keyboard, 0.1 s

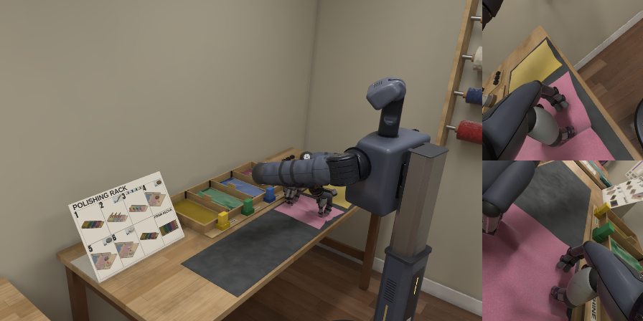R 296 985 1905, -1 100 0, -67 -1 -74, 33, tips 15 23 124, 23 71 125, 6 71 125, -10 40 66, -21 39 59. L 427 985 1791, 1 100 1, -67 1 -74, 32, tips 15 -24 125, 24 -70 125, 7 -70 125, -10 -40 66, -21 -39 60. Base. Camera 1009, 1 38 93, 100 -4 0

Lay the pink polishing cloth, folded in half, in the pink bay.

R> d2 w3 z13 L> z14
